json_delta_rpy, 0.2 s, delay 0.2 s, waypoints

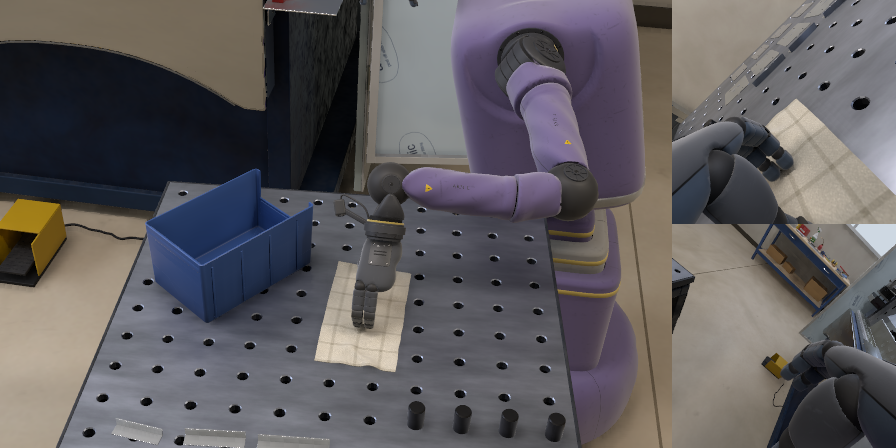R 412 36 1049, 0 0 -100, 100 0 0, 83, tips 17 -11 104, 26 92 107, 7 92 107. L 346 716 816, 1 -1 -100, 3 -100 1, 48, tips 17 -8 106, 26 -72 107, 7 -72 107. Camera 218 1809 1815, 13 -79 -60, -98 -18 2

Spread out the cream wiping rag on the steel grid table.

{"right": {"position": {"x": 0.4, "y": 0.4, "z": -0.1}}, "left": {"position": {"x": -0.5, "y": -0.7, "z": -5.4}, "rotation": {"roll": -0.1, "pitch": 0.0, "yaw": 0.0}, "grip": 0.52, "thumb": {"thumb_x": -0.2, "thumb_y": -4.0, "thumb_z": -1.1}, "index": {"index_x": 0.0, "index_y": 4.9, "index_z": -0.4}, "middle": {"middle_x": 0.0, "middle_y": 4.9, "middle_z": -0.4}}}
